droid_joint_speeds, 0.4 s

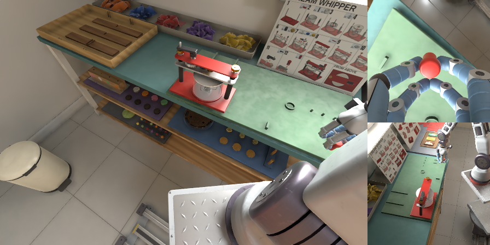R joints 56 18 138 0 25 -152, 504 -297 71, 0 0 -100, -10 99 0, 16, tips 18 -14 146, 18 18 146, -18 7 146, -18 -4 147. Torso joints 355. Head -5 56. Camera 301 184 534, 55 -5 -83, -9 -100 0

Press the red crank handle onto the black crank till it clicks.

[-0.49, -0.38, -0.04, 0.00, 0.42, 0.49, 1.00, 0.000, 0.000, 0.000, 0.000, 0.000, 0.000, 0.000, 0.000, 0.000, 0.000, 0.000, 0.000, 0.000, 0.00, 0.00]
